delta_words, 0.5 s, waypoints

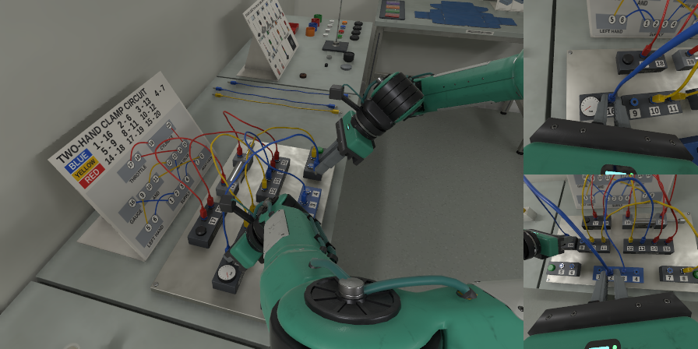R 128 489 608, -59 81 5, 8 0 100, 12. L -65 611 468, -50 81 31, 52 0 85, 12. Base. Camera 684, 0 65 76, 100 1 0

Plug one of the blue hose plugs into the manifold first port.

R left 1 away 1 ccw 1 close 12 L left 2 down 15 tipaway 0 close 12 B500500500
